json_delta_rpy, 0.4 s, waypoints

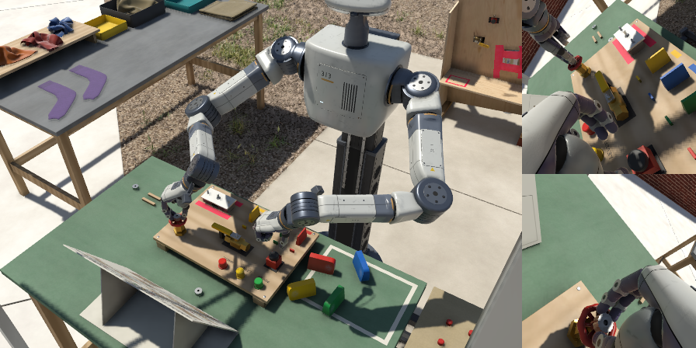R 605 -292 960, -1 0 -100, 36 -93 0, 18, tips 15 30 124, 25 63 126, 6 63 125, -10 43 56, -22 42 51. L 550 30 992, 0 -1 -100, 0 100 -1, 41, tips 15 -19 124, 24 -75 126, 7 -74 125, -10 -40 66, -22 -39 60. Base. Camera 1294 532 2013, -61 -44 -65, -57 82 -3

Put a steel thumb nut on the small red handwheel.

{"right": {"position": {"x": 0.8, "y": 0.9, "z": 1.1}, "rotation": {"roll": 0.4, "pitch": -0.2, "yaw": 42.7}, "grip": 0.27, "thumb": {"thumb_x": 0.1, "thumb_y": -2.4, "thumb_z": 0.0}, "index": {"index_x": -1.3, "index_y": 3.9, "index_z": -1.0}, "middle": {"middle_x": 0.0, "middle_y": 5.0, "middle_z": 0.0}, "ring": {"ring_x": 0.1, "ring_y": -2.5, "ring_z": 7.5}, "little": {"little_x": 1.2, "little_y": -2.3, "little_z": 5.4}}, "left": {"position": {"x": -0.1, "y": 0.3, "z": -0.8}, "rotation": {"roll": -0.1, "pitch": -0.2, "yaw": -0.8}, "thumb": {"thumb_x": 0.1, "thumb_y": -0.5, "thumb_z": 0.0}, "index": {"index_x": 0.0, "index_y": -0.1, "index_z": 0.0}, "middle": {"middle_x": 0.0, "middle_y": -0.1, "middle_z": 0.0}, "ring": {"ring_x": 0.0, "ring_y": -0.1, "ring_z": -0.2}, "little": {"little_x": 0.2, "little_y": 0.1, "little_z": 0.0}}}
